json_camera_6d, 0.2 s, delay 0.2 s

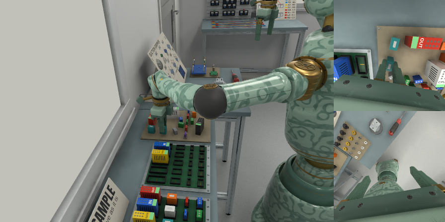R 457 -360 1126, 6 85 53, 70 -41 58, 110. L -16 70 996, 5 84 53, 34 -52 78, 17. Base. Camera 621, -6 -85 -53
{"right": {"position": [0.457, -0.360, 1.126], "rotation": [-0.708, -0.339, 0.620, 0.704, -0.410, 0.580], "gripper": 0.110}, "left": {"position": [-0.016, 0.070, 0.996], "rotation": [-0.938, -0.142, 0.317, 0.344, -0.516, 0.785], "gripper": 0.017}, "base": [0.000, 0.000, 0.000]}

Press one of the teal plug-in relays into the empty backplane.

{"right": {"position": [0.457, -0.360, 1.125], "rotation": [-0.708, -0.340, 0.619, 0.704, -0.409, 0.580], "gripper": 0.110}, "left": {"position": [-0.010, 0.039, 0.931], "rotation": [-0.955, -0.105, 0.277, 0.290, -0.524, 0.801], "gripper": 0.000}, "base": [0.000, 0.000, 0.000]}
